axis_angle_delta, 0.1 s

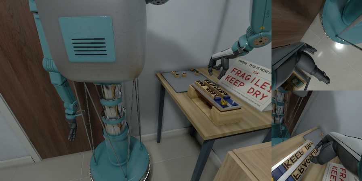R -5 -526 969, 0 1 -100, 87 49 0, 18, tips 15 24 124, 15 70 125, 7 44 74. L -74 278 542, -82 -3 -57, -54 -29 79, 96, tips 15 12 123, 21 -106 124, 4 -106 125. Base. Camera -648 -204 1268, 85 8 -52, 8 -100 -3

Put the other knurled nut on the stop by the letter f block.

right position: 1.0 0.0 0.2; rotation: -0.15 -0.99 -0.03 0.3; gripper: 1.8; thumb: -0.1 0.1 0.0; index: 0.0 0.0 0.0; middle: 0.0 0.0 -0.1
left position: 0.1 0.0 0.0; rotation: 0.18 -0.96 -0.22 0.1; thumb: 0.0 0.0 0.0
base: 0.0 0.0 0.0
